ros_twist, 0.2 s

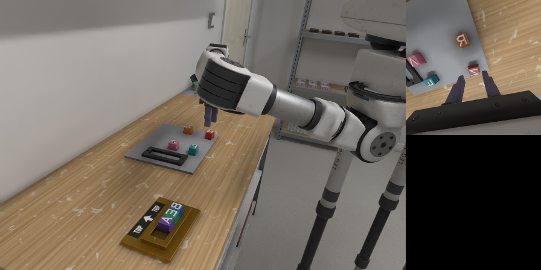R 479 -403 74, 0 1 -100, -67 -74 0, 40. Camera 793 484 463, -28 -86 -43, -96 27 9

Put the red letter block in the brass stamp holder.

twist: {linear: {x: -0.005, y: 0.001, z: -0.042}, angular: {x: 0.00, y: 0.00, z: 0.00}}
gripper: {position: 0.040}
